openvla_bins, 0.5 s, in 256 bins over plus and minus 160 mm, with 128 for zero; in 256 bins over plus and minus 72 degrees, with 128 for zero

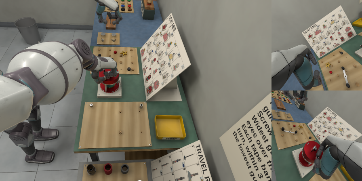R -142 -52 823, -7 62 78, 79 -44 42, 1, tips 24 41 132, 28 72 133, 8 54 89. L -146 -377 975, -8 62 78, -99 0 -11, 13, tips 24 -35 134, 26 -81 135, 9 -54 93. Base. Camera 728, 8 -62 -78

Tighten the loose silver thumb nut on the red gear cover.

126 129 127 124 162 171 0 128 126 130 128 129 129 129 128 122 128 128 128 128 128 128 29 128 128 128 128 128 128 128 128 128 128 128 128
